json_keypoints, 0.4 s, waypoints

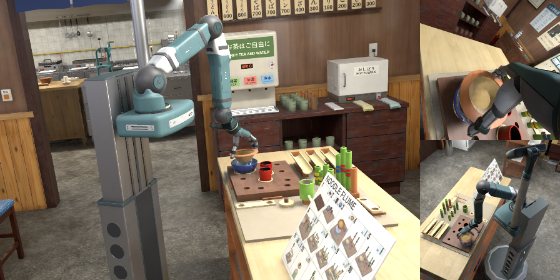R 256 407 129, 1 3 -100, 46 89 3, 96, tips 15 -24 116, 22 116 119, 4 115 121. Base. Camera 880 -1406 736, -38 88 -27, 92 37 -8
{"arm": {"points": [254.3, 403.5, 248.7, 229.1, 355.5, 127.0, 282.9, 458.2, 130.6], "thumb": [15.1, -24.4, 116.2], "index": [21.7, 115.7, 118.6], "middle": [3.9, 114.5, 121.1]}, "base": [0.0, 0.0, 0.000]}

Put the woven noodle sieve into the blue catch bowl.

{"arm": {"points": [253.2, 403.0, 241.5, 228.1, 355.1, 119.8, 282.1, 457.7, 123.4], "thumb": [13.6, -23.4, 115.9], "index": [21.5, 110.3, 120.8], "middle": [3.8, 111.3, 121.9]}}
